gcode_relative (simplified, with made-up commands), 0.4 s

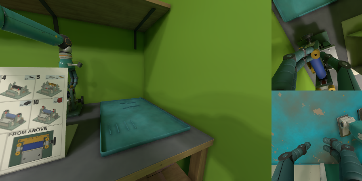R -83 -337 347, 0 0 -100, 34 94 0, 33, tips 0 -26 146, 12 24 147, -12 24 147. L 262 718 974, 1 1 -100, -71 -70 -1, 15, tips 0 16 144, 12 -17 146, -12 -16 146. Base. Head 46 11. Camera 170 67 1046, 68 70 -19, 72 -70 0

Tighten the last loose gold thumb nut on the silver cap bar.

T1 G91 G1 X0.0 Y0.0 Z0.0 A0.0 B0.0 C0.0 S33.2
T2 G91 G1 X0.0 Y0.0 Z0.0 A0.0 B0.0 C0.0 S25.8
T2 M100 (thumb) 0.0 10.2 2.2
T2 M100 (index) 0.0 -9.9 1.5
T2 M100 (middle) 0.0 -9.7 1.6
